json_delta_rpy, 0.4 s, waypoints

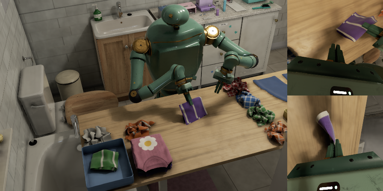R 466 -41 93, 62 18 -76, 73 21 65, 4. L 459 131 137, 11 -39 -91, -57 -78 26, 4. Base. Camera 1736 -584 1243, -77 16 -62, 26 96 -7

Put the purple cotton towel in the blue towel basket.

{"right": {"position": {"x": 27.5, "y": -8.4, "z": 49.2}, "rotation": {"roll": -1.0, "pitch": 3.4, "yaw": -4.2}}, "left": {"position": {"x": -4.6, "y": 24.5, "z": 34.3}, "rotation": {"roll": 3.1, "pitch": -4.1, "yaw": -10.4}, "grip": 0.06}, "base": {"forward": 0.1, "left": 0.0, "turn_left": 0.0}}
